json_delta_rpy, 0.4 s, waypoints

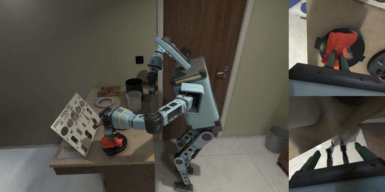R 357 -77 982, 0 0 -100, 0 -100 0, 110. L 520 492 965, 0 0 -100, 25 -97 0, 13. Base. Camera 61 1244 1773, 24 -84 -50, -97 -25 -5

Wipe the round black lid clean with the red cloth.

{"right": {"position": {"x": -0.2, "y": 0.2, "z": 0.3}}, "left": {"position": {"x": -20.4, "y": -31.5, "z": -19.1}, "rotation": {"roll": 0.0, "pitch": -0.1, "yaw": -0.1}, "grip": 0.09}, "base": {"forward": 0.1, "left": 0.0, "turn_left": 0.0}}
